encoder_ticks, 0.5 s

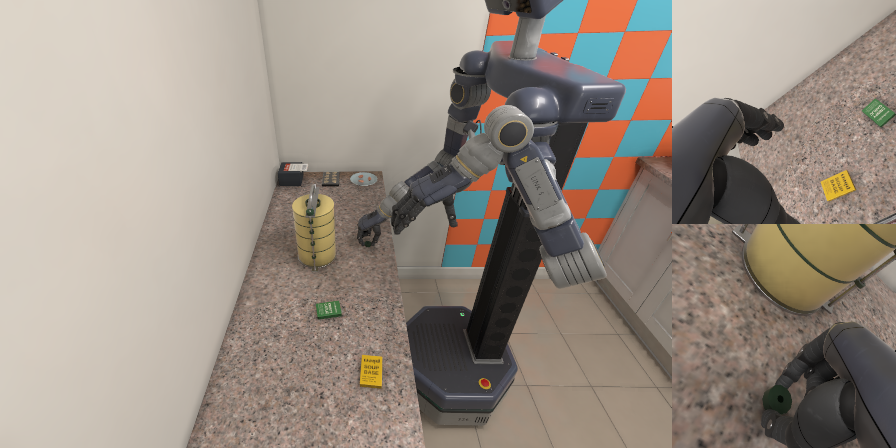R joints 64 11 -110 89 -20 -62 56, 412 -42 24, 0 0 -100, 100 -2 0, 10, tips 16 30 124, 16 64 125, 6 45 62, -10 43 56, -22 42 51. L joints -85 -67 142 120 82 -109 9, 320 401 435, 0 0 -100, -100 0 0, 96, tips 15 12 123, 21 -106 124, 4 -106 125, -13 -107 122, -28 -104 102. Torso joints 710. Base. Camera 474 1012 872, 4 -81 -58, -100 -3 -3
2771,2173,794,3060,1823,1348,2687,10,16,30,124,16,64,125,6,45,62,-10,43,56,-22,42,51,1080,1291,3659,3414,2986,808,2148,96,15,12,123,21,-106,124,4,-106,125,-13,-107,122,-28,-104,102,710,0,0,2048

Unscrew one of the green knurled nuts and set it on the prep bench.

2769,2172,793,3047,1820,1359,2693,0,17,45,119,18,49,120,6,45,62,-11,43,56,-21,42,51,1080,1291,3659,3414,2986,808,2148,96,15,12,123,21,-106,124,4,-106,125,-13,-107,122,-28,-104,102,710,0,0,2048
